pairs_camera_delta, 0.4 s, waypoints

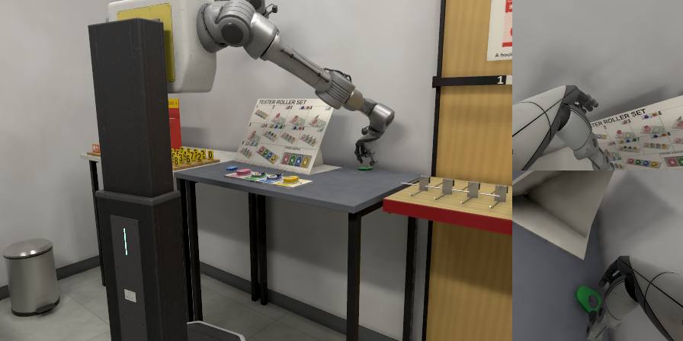R 464 -30 1729, 15 96 24, -38 -17 91, 32, tips 14 18 123, 16 84 125, 7 47 80, -11 44 72. L 72 -508 1781, 2 98 19, -51 18 -84, 104, tips 9 10 133, 25 -112 135, 7 -113 135, -11 -113 131. Base. Camera 1196, -3 -98 -19

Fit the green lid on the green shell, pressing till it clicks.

R: position x=-2 y=+3 z=+1 grip=-1 thumb thumb_x=+0 thumb_y=+1 thumb_z=+0 index index_x=+0 index_y=+0 index_z=+0 middle middle_x=+0 middle_y=+0 middle_z=+0 ring ring_x=+0 ring_y=+0 ring_z=+0 | L: position x=+0 y=+0 z=+0 rotation rx=-0.1 ry=+0.0 rz=-0.1 | base forward=+0 left=+0 turn_left=+0.0
